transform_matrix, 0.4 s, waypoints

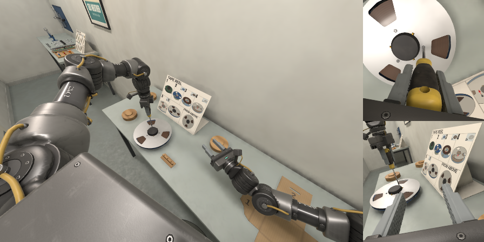R 497 97 209, 50 86 -9, 87 -50 0, 55. L 552 534 187, 0 0 -100, 84 54 0, 33. Base. Head 30 46. Camera 120 41 743, 60 35 -72, 50 -87 0
right matrix: 0.044 0.865 0.500 0.497 0.076 -0.501 0.862 0.097 0.996 0.000 -0.088 0.209; gripper: 0.055
left matrix: -0.540 0.842 0.000 0.552 0.842 0.540 -0.001 0.534 0.000 -0.001 -1.000 0.187; gripper: 0.033
base: 0.000 0.000 0.000
head: 0.522 0.804

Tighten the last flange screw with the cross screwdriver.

right matrix: 0.045 0.864 0.501 0.497 0.074 -0.503 0.861 0.097 0.996 -0.001 -0.087 0.211
left matrix: -0.992 0.125 -0.001 0.553 0.125 0.992 -0.003 0.536 0.000 -0.003 -1.000 0.189; gripper: 0.000
